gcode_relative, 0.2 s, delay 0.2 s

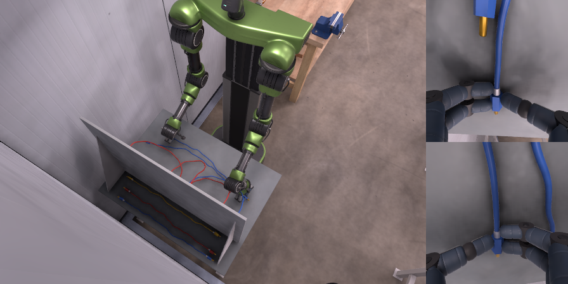R 319 -265 850, 10 -24 -96, 99 5 9, 7, tips 0 -12 126, 12 11 128, -12 12 130. L 408 322 851, 14 22 -97, -97 24 -9, 8, tips 0 13 127, 12 -13 129, -12 -13 130. Base. Camera 900 476 2692, -34 -25 -91, -54 84 -3

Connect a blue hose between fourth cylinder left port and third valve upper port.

T1 G91 G1 X0.3 Y0.1 Z4.7 A0.1 B-0.2 C0.0 S0.0
T1 M100 (thumb) 0.0 2.4 -1.0
T1 M100 (index) 0.0 -1.1 -0.6
T1 M100 (middle) 0.0 -1.1 -0.1
T2 G91 G1 X0.1 Y0.0 Z4.6 A0.0 B0.0 C0.0 S0.0
T2 M100 (thumb) 0.0 -1.1 -1.4
T2 M100 (index) 0.0 1.2 -0.9
T2 M100 (middle) 0.0 1.2 -0.6
